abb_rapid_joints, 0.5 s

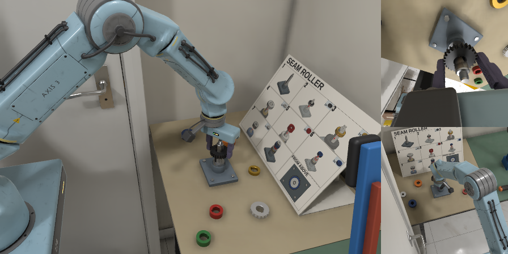R joints -10 47 8 91 -21 49 -33, 609 142 93, 0 0 -100, 66 -75 0, 55. Torso joints 542. Base. Camera 384 -504 668, 20 78 -60, 97 -24 0
MoveAbsJ [-9.7,47.4,7.6,91.1,-21.4,49.1,-33.3], vmax, fine, tool0;
g_MoveTo 54.9;
Set_torso [542.1];
Set_base [0.0,0.0,0.0];

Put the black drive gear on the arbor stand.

MoveAbsJ [-9.9,48.5,7.4,91.4,-21.2,47.4,-32.5], vmax, fine, tool0;
g_MoveTo 45.1;
Set_base [0.0,-0.1,0.0];
